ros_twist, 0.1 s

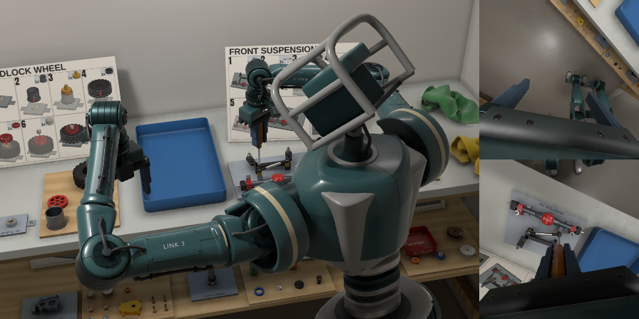R 499 -136 157, 0 0 -100, -13 99 0, 20. L 339 372 308, 0 0 -100, 0 -100 0, 110. Base. Camera -733 849 1213, 65 -49 -58, -61 -79 -3

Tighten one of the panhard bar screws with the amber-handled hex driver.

right_twist: {linear: {x: -0.004, y: 0.005, z: 0.000}, angular: {x: -0.02, y: -0.02, z: -2.11}}
right_gripper: {position: 0.015}
left_twist: {linear: {x: 0.000, y: 0.000, z: 0.000}, angular: {x: 0.00, y: 0.00, z: 0.00}}
left_gripper: {position: 0.110}
cmd_vel: {linear: {x: 0.000, y: 0.000}, angular: {z: 0.00}}
